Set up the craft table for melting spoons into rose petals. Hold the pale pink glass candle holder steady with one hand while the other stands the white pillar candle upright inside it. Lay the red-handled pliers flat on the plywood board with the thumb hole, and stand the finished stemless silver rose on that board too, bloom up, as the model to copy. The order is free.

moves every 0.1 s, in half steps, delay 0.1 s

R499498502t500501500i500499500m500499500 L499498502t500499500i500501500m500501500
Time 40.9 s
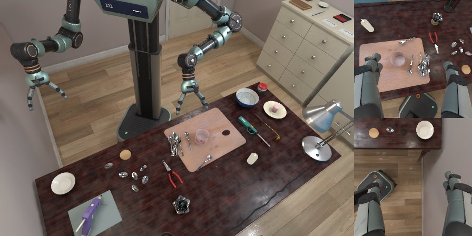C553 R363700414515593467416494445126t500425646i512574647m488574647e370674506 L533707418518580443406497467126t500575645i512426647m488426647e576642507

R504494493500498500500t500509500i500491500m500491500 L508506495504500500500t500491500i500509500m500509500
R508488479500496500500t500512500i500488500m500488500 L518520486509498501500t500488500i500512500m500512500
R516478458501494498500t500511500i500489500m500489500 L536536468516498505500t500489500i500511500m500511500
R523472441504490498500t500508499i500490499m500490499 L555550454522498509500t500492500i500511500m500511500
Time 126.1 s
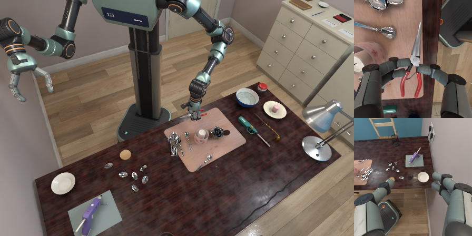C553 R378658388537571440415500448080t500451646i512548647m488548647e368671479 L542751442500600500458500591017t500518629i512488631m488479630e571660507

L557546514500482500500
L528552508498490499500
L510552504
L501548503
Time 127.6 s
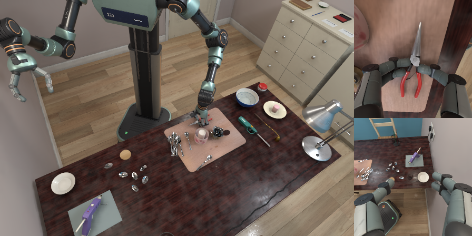C553 R378658388537571440415500448080t500451646i512548647m488548647e368671479 L552770444500600500447500585017t500518629i512488631m488479630e565667509

hold
Lt500494497i500506497m500505498
Lt500499500i500501500m500501500
Lt500502500i500498500m500499500
Lt500503500i500497500m500497500
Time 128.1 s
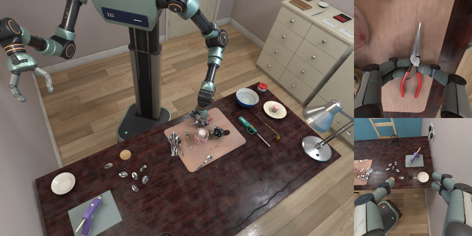C553 R378658388537571440415500448080t500451646i512548647m488548647e368671479 L552770444500600500447500585017t500518629i512488631m488479630e565667509

Lt500504500i500495500m500496500
Lt500508500i500488500m500492500
Lt500509501i500486500m500492500
Lm500496500
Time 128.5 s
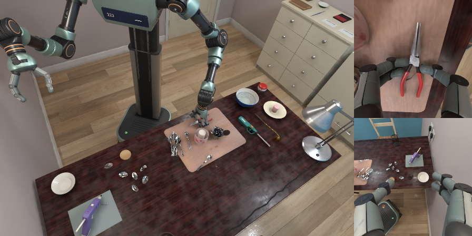C553 R378658388537571440415500448080t500451646i512548647m488548647e368671479 L552770444500600500447500585027t500523629i512483631m488474631e565667509

Lm500501500
hold
Lt500500499
hold
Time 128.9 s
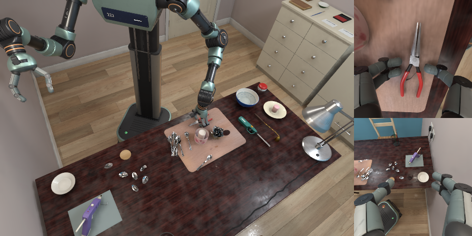C553 R378658388537571440415500448080t500451646i512548647m488548647e368671479 L552770444500600500447500585041t500530630i512472631m488471631e565667509

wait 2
L499488502
L499470502
L499456502t500506503i500492505m500492505
L496448502498500499500t500509510i500485514m500485514
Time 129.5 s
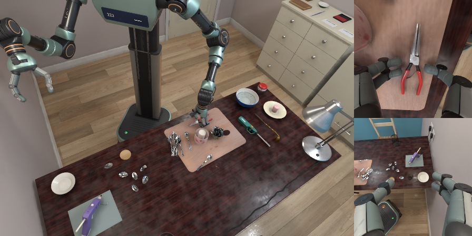C553 R378658388537571440415500448080t500451646i512548647m488548647e368671479 L552767444500600499447501585040t500529629i512472631m488472631e567665509

L486440503492500495500t500513514i500487513
L472432504485500490500
L459426505478500486500
L448424503472500485500t500502502m500500501
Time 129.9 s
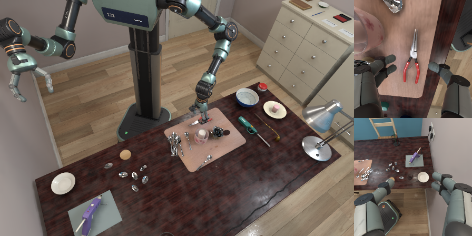C553 R379658388537571440415500448080t500451646i512548647m488548647e368671479 L549755444504600494447508585068t500542642i512457644m488457644e575654509

L443422505468500483500
L446426504469500481500
L454436502475500484500
L466452502480500487500
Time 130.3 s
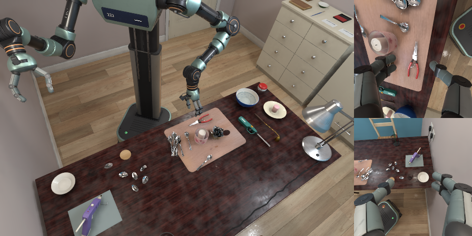C553 R378658388537571440415500448080t500451646i512548647m488548647e368671479 L538739444516595473450532581070t500544645i512457645m488457645e575651516

L480472502488500493500
L492486502
L500496500498500499500
hold
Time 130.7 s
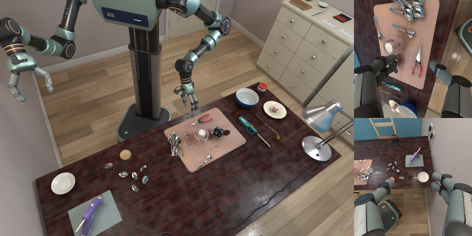C553 R378658388537571440415500448080t500451646i512548647m488548647e368671479 L534732444522591464452542577070t500544644i512457645m488457645e569656525

hold
hold
hold
hold
